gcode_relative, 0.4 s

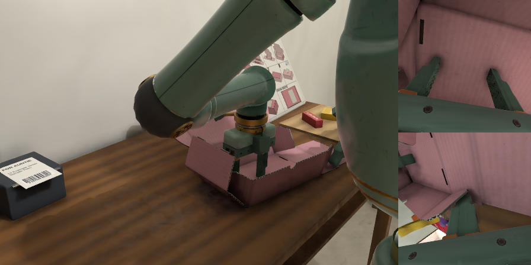R 315 -95 22, -11 73 -68, 10 -67 -74, 0. L 350 131 15, 1 0 -100, 15 -99 0, 69. Base. Camera -317 619 463, 81 -44 -38, -48 -88 0

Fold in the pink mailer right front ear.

T1 G91 G1 X8.7 Y5.0 Z0.5 A-0.3 B-0.1 C0.1 S0.3
T2 G91 G1 X0.0 Y0.0 Z0.0 A0.0 B0.0 C0.0 S69.6
